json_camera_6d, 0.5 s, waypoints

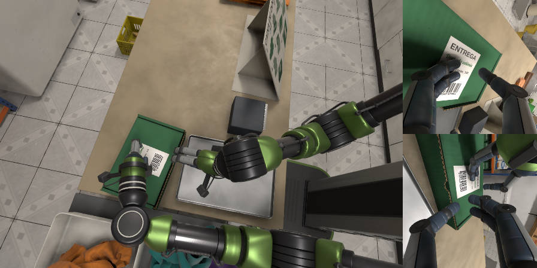R -64 66 592, -81 -6 58, -50 -43 -75, 14, tips 0 -25 145, 12 6 146, -12 6 145. L -181 58 627, -15 -31 94, -4 -95 -32, 29, tips 0 23 146, 12 -24 147, -12 -23 147. Base. Camera 727, 5 -34 -94
{"right": {"position": [-0.064, 0.066, 0.592], "rotation": [-0.298, 0.899, -0.322, -0.497, -0.434, -0.751], "gripper": 0.014, "thumb": [0.000, -0.025, 0.145], "index": [0.012, 0.006, 0.146], "middle": [-0.012, 0.006, 0.145]}, "left": {"position": [-0.181, 0.058, 0.627], "rotation": [-0.988, 0.084, -0.129, -0.039, -0.947, -0.317], "gripper": 0.029, "thumb": [0.000, 0.023, 0.146], "index": [0.012, -0.024, 0.147], "middle": [-0.012, -0.023, 0.147]}, "base": [0.000, 0.000, 0.000]}

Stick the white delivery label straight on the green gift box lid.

{"right": {"position": [0.010, 0.004, 0.584], "rotation": [-0.173, 0.923, -0.344, -0.285, -0.381, -0.879], "gripper": 0.015, "thumb": [0.000, -0.025, 0.145], "index": [0.012, 0.006, 0.146], "middle": [-0.012, 0.006, 0.145]}, "left": {"position": [-0.150, 0.081, 0.627], "rotation": [-0.988, 0.085, -0.125, -0.041, -0.948, -0.317], "gripper": 0.035, "thumb": [0.000, 0.023, 0.146], "index": [0.012, -0.028, 0.148], "middle": [-0.012, -0.032, 0.149]}, "base": [0.000, 0.000, 0.000]}
